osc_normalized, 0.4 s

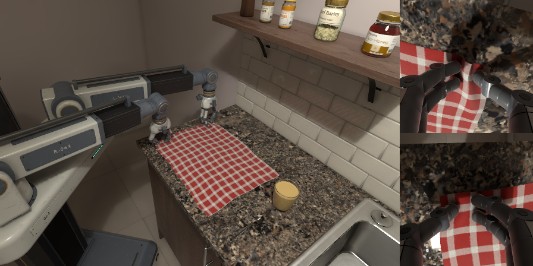R 322 344 19, -10 24 -97, 71 70 10, 15, tips 0 -18 145, 12 14 147, -12 14 146. L 515 540 18, 6 -9 -99, 57 82 -4, 14, tips 0 17 145, 12 -15 147, -12 -15 147. Camera 646 -485 744, -14 78 -61, 98 19 2

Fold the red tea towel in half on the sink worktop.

[0.024, 0.024, -0.004, 0.000, 0.000, 0.000, 0.92, 0.000, 0.014, -0.002, 0.000, -0.039, 0.001, 0.000, -0.034, 0.002, -0.021, -0.027, -0.004, 0.000, 0.000, 0.000, 0.98, 0.000, -0.033, -0.002, 0.000, 0.029, -0.003, 0.000, 0.046, -0.006]
